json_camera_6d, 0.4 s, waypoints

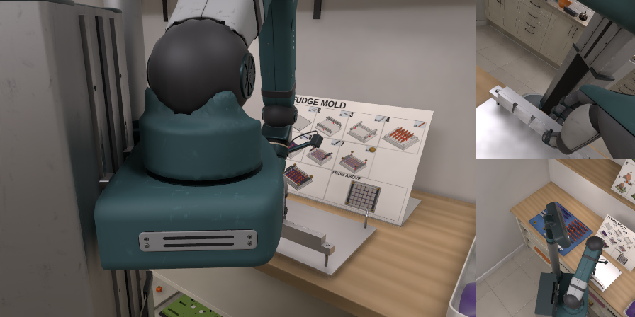R 86 135 805, 25 93 28, -61 37 -70, 15, tips 15 33 124, 23 63 125, 6 63 124. Base. Camera 1309, 0 -95 -33
{"arm": {"position": [0.086, 0.135, 0.805], "rotation": [0.757, -0.004, -0.653, -0.605, 0.372, -0.704], "gripper": 0.015, "thumb": [0.015, 0.033, 0.124], "index": [0.023, 0.063, 0.125], "middle": [0.006, 0.063, 0.124]}, "base": [0.000, 0.000, 0.000]}

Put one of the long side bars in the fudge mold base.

{"arm": {"position": [0.085, 0.136, 0.805], "rotation": [0.758, -0.006, -0.652, -0.603, 0.374, -0.704], "gripper": 0.001, "thumb": [0.017, 0.055, 0.116], "index": [0.022, 0.050, 0.121], "middle": [0.005, 0.052, 0.119]}, "base": [0.000, 0.000, 0.000]}
